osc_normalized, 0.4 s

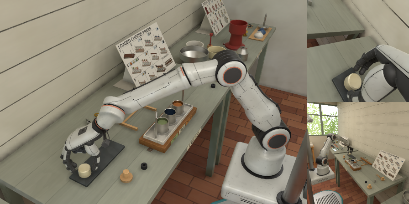R 692 371 890, 0 0 -100, 92 39 0, 60, tips 21 26 177, 34 107 178, 9 107 178, -14 57 94, -31 56 85. Camera 95 1032 1772, 34 -75 -56, -91 -41 0

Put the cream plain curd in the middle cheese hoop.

[0.000, 0.004, -0.036, 0.000, 0.000, 0.000, 0.11, 0.000, 0.000, 0.000, 0.000, 0.000, 0.000, 0.000, 0.000, 0.000, 0.000, 0.000, 0.000, 0.000, 0.000, 0.000]
